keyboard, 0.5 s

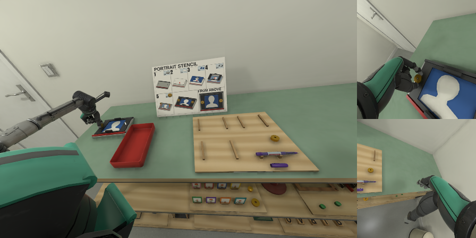R 434 167 111, 0 100 0, 65 0 76, 96, tips 15 -12 123, 21 106 124, 4 106 125, -13 107 122, -28 104 102. L -518 369 547, 0 100 0, 81 0 -58, 3, tips 1 -34 124, 29 -59 126, 7 -45 69, -10 -42 62, -21 -40 56. Base. Head 41 26. Camera 409, -8 58 81, 99 14 0

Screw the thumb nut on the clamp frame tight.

L> z15 thumb 14 11 0 index -11 -10 -1
